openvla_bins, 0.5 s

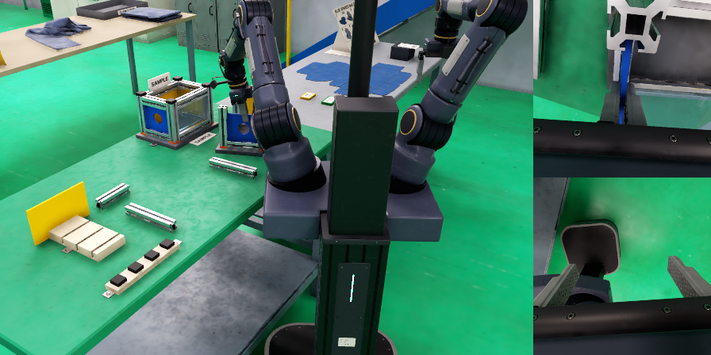R 534 -307 1654, 0 87 48, 100 2 -3, 110. L -75 -216 1930, 20 87 44, 18 -48 86, 6. Base. Camera 888, 0 -87 -49

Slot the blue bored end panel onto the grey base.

128 128 128 128 128 128 255 127 127 127 128 128 128 48 128 128 128
